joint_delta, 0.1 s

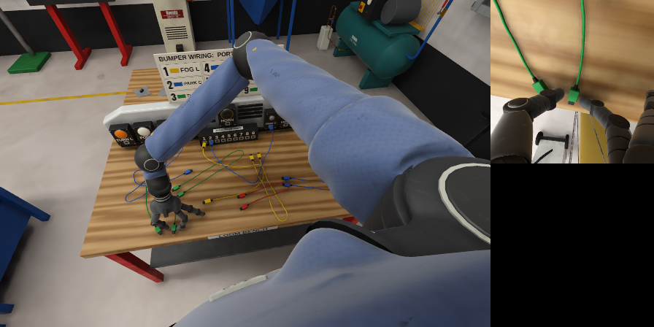R joints 83 16 -122 103 -51 -4 -81, 567 46 883, -16 13 -98, -27 -96 -8, 77, tips 0 -25 176, 15 126 155, -15 23 179. Torso joints 947. Base. Head -30 53. Camera 123 -42 1755, 52 -31 -80, -51 -86 0

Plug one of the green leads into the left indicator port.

R507503504509495503506499t500500500i500500500m500499499 B500500500
